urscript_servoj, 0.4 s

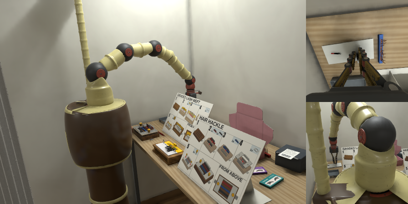R joints -24 63 15 57 0 44 -165, 716 309 50, 0 0 -100, 16 -99 0, 9. Torso joints 343. Base. Camera 93 -1473 662, 17 95 -25, 98 -20 -9
servoj([-0.4238, 1.1008, 0.2660, 1.0022, -0.0027, 0.7660, -2.8777])
rq_move(237)
set_torso([0.343])
set_base([0.000, 0.000, 0.0000])

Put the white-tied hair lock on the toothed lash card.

servoj([-0.4241, 1.0802, 0.2697, 1.0177, -0.0027, 0.7672, -2.8774])
rq_move(255)
set_base([0.000, 0.000, 0.0002])
